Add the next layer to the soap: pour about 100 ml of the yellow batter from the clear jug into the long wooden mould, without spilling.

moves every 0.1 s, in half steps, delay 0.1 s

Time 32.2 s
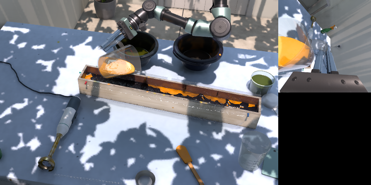C544 R467724535430542441442419511010e581701540

R502498501501500503500
R504498500
R503498499499500502500
R503498499
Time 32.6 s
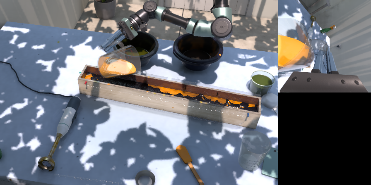C544 R467724535429540442444418511010e583702540

hold
R502498501500500500500
hold
hold
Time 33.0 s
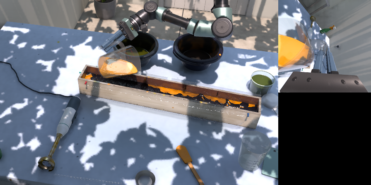C544 R467724535429540442445417511010e583702541

R500498500
hold
hold
hold
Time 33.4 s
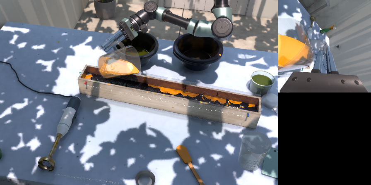C544 R467724535429540442445417511010e583702541

hold
hold
hold
hold
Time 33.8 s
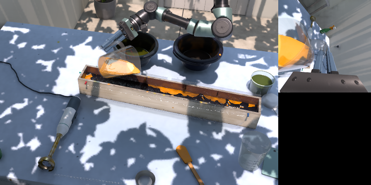C544 R467724535429540442445417511010e583702541

hold
hold
hold
hold
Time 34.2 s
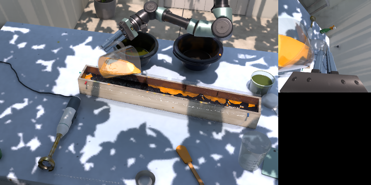C544 R467724535429540442445417511010e583702541

hold
hold
hold
hold
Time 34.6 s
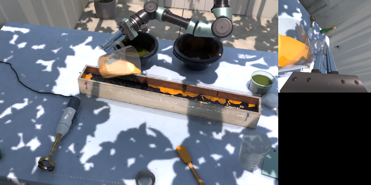C544 R467724535429540442445417511010e583702541

hold
hold
hold
hold
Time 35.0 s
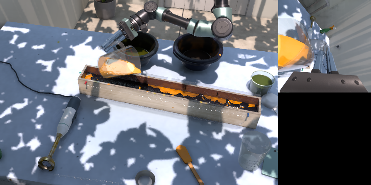C544 R467724535429540442445417511010e583702541

hold
hold
hold
hold
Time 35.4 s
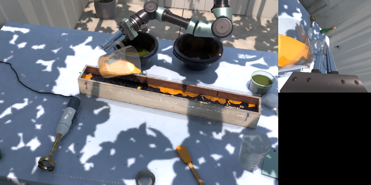C544 R467724535429540442445417511010e583702541

hold
hold
hold
hold
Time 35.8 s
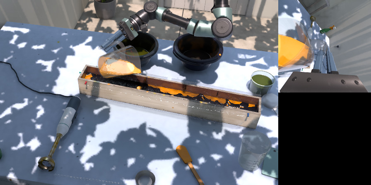C544 R467724535429540442445417511010e583702541

hold
hold
hold
hold
